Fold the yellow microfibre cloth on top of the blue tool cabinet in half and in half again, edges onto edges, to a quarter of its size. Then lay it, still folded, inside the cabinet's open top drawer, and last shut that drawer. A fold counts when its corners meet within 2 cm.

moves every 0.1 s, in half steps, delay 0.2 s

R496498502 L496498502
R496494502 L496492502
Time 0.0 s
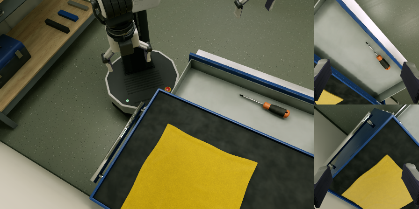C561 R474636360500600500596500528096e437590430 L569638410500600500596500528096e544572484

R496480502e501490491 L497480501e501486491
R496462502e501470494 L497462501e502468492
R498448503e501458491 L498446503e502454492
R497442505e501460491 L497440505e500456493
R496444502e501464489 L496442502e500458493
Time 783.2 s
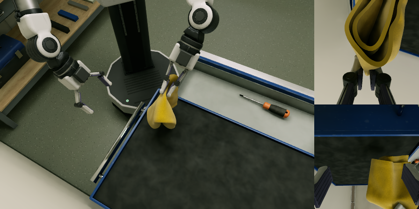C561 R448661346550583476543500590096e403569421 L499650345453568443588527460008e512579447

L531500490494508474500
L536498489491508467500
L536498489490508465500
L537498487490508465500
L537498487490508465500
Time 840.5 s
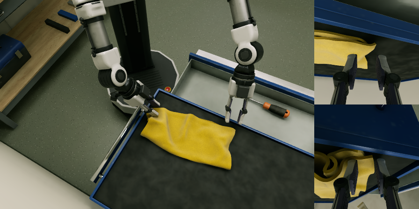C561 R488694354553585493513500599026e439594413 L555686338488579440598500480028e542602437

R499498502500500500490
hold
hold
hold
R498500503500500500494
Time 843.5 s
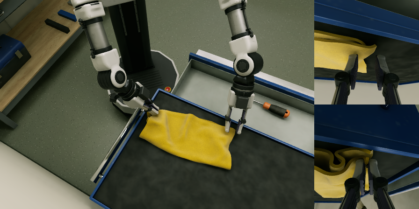C561 R487694352552585493514500599003e438595412 L554691332488579440598500480025e541612433

L500510504
L500510504
L498510503
L498510503
L498512503
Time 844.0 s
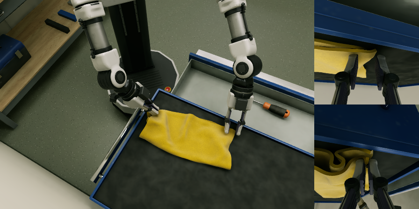C561 R487694352552585493514500599003e438595412 L554694332488579440598500480025e541614433

L498498503500500500492
hold
hold
hold
hold
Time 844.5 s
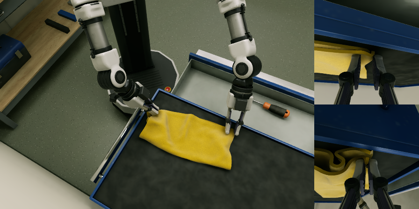C561 R487694352552585493514500599003e438595412 L554694332487579440598501480017e541615433

hold
L495498504500500500493
L493498505500500500491
L490498506500500500493
L490496506
hold
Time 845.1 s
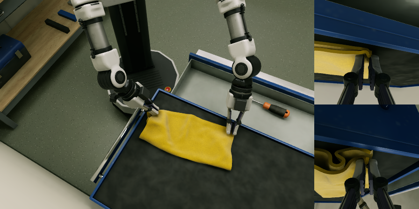C561 R487694352552585493514500599003e438595412 L553694332487579440598501480006e541614433

L495498504
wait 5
L499498502
hold
hold
hold
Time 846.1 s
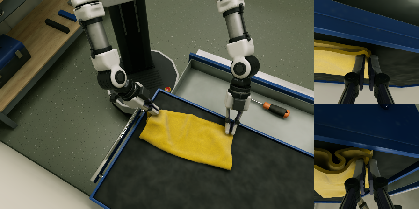C561 R487694352552585493514500599003e438595412 L552694332487579440598501480005e540614433

R498484499 L496484502
R498470496 L493468500
R499460495 L491458499
R500462496 L488462500
R499474497 L493474500
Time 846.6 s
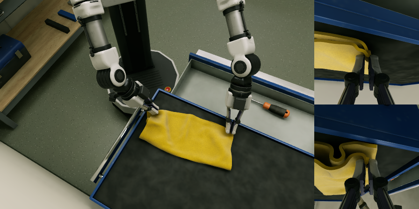C561 R487691351552585493514500599003e437594412 L552691331487579440598501480005e540612433

hold
hold
L498500503
hold
hold
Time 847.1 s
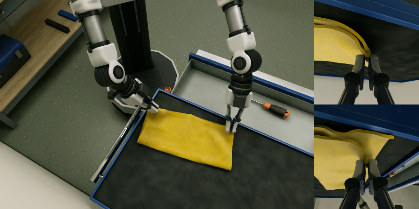C561 R488686350552585493514500599003e437592413 L551687331487579440598501480005e539610433

L500508504
L503520506
L505530507
L503526506
L501516505
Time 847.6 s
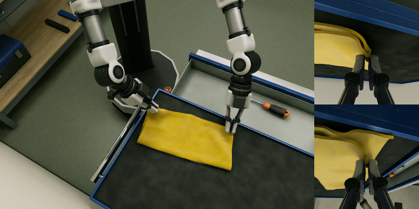C561 R487686350552585493514500599003e437591413 L551689331487579440598501480005e539611433

hold
hold
hold
L498498503498500499509
hold
hold
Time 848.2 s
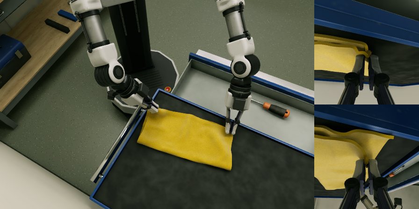C561 R487686350552585493514500599003e437591413 L552692331487579440598501480005e540613433

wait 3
L497494505
hold
L498494503
L498496503500500500486
L502496504
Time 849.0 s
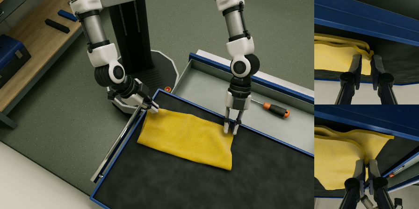C561 R488686350552585493514500599003e437591413 L552692332488578439598500480014e540612433

L505498503
hold
hold
hold
L495486504
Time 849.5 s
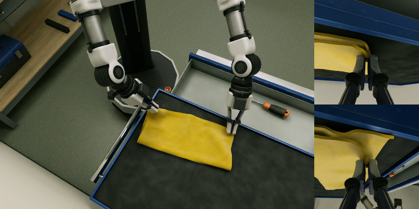C561 R488686350552585493514500599003e437591413 L553692331488579439598500480003e540613433

L492472502
L490464501
L490466501
L494478503
hold
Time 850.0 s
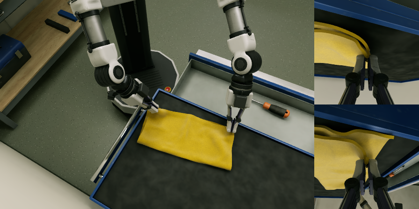C561 R487686350552585493514500599003e437591413 L552687331488579439598500480003e540610433

hold
hold
R500482500500502500500 L499484502
R502466501500504500500 L500468500497500501500
R503448499500506500500 L501450498495500501500
R503440499500506500500 L502442497492500502500
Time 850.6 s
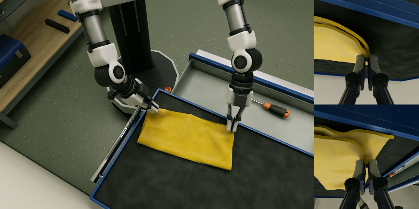C561 R488686350552585493514500599003e437591414 L551685331488579439598500480003e539608434

R505434496500506500500 L503436495493502500500
R505434496500506500500 L504436493493502500500
R505434496501506498500 L504438493493500500500
R505434496501506498500 L505436491492500502500
R505434499500506500500 L504434493493500500500
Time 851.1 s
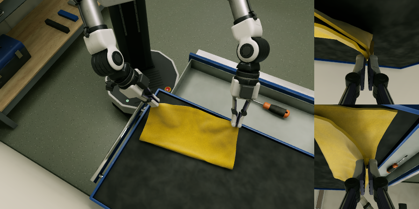C561 R489671349552585490519500598003e436584419 L552671329487575436598500480003e539603436

R505434499498506499500 L505432491495500501500
R507434500500506500500 L506432494495500501500
R505436499500506500500 L506436494495500501500
R504448500500504500500 L503450495495500501500
R502466501 L502466497496500500500
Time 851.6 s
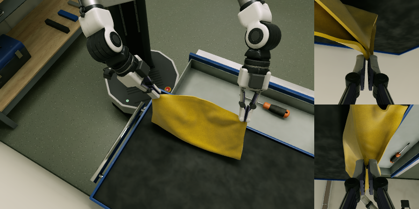C561 R491655348551585487524500597003e436578423 L554656326486572432598500480003e540599438

R500482500 L500482500
hold
R499498502500502500500
hold
hold
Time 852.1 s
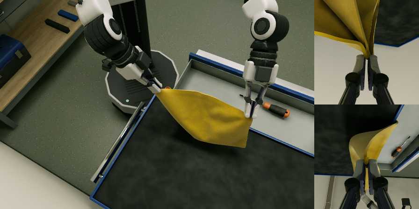C561 R492648347551585486526500597003e435576425 L555648325486570430598500480003e540598439

hold
hold
hold
hold
hold
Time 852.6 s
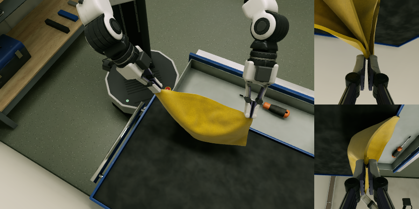C561 R492648347551585486527500596003e436576425 L555648325486570430598500480003e540598439

hold
hold
hold
hold
R489502491 L490500497497498501500
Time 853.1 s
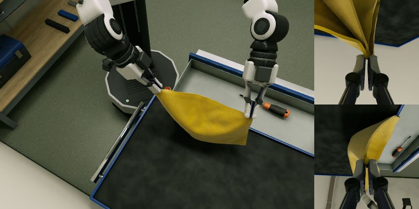C561 R492648347551585486527500596003e436576425 L555648325486570430598500480003e540598439

R481506477500504500500 L484504488495498501500
R472508461501506498500 L475508479492498502500
R467510453498506499500 L470510471492498502500
R464514450498506499500 L469512470489496503500
R467516453498508499500 L471516474490496501500
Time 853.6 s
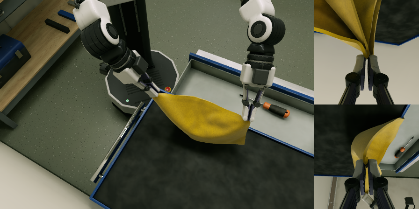C561 R489649343551585485529500596003e433579422 L553649322486568428598500481003e539600437

R469524462 L475526483490496501500
R474536469497504501500 L480538491
R479548481 L488552500500498500500
R486550492500502500500 L498558508504500500500
R493548505 L503560518507500500500
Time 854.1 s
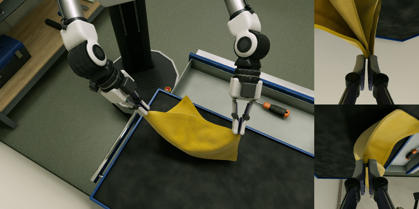C561 R481655331550585483532500595003e428586413 L546655315487562423599500484003e535606434

R499538513500500500500 L509556528508502498500
R505530524 L511554536511504497500
R508524530500496500500 L514552540514504496500
R510520531 L516550541515504497500
R509518528500496500500 L517550539515502497500
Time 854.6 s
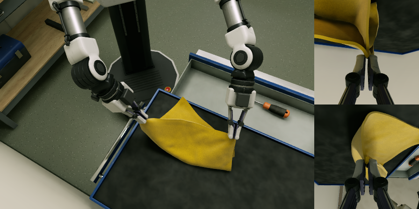C561 R480666331550585483533500594003e428589411 L547670319487567427598500483003e537610433

R508516526500496500500 L516550537513502498500
R509514524500496500500 L513552537511502497500
R509512521500496500500 L513552537511500497500
R510510519500496500500 L512548535510500499500
R507508516500496500500 L509538528507500500500
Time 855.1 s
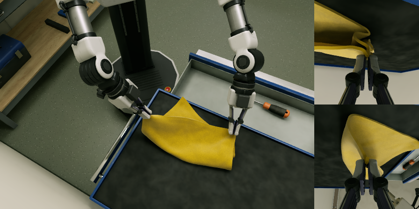C561 R483671338551585484530500596003e431588413 L552683327487575435598500480003e539610433

R503504511 L507526520505500499500
R500502507500498500500 L502512513
hold
hold
hold
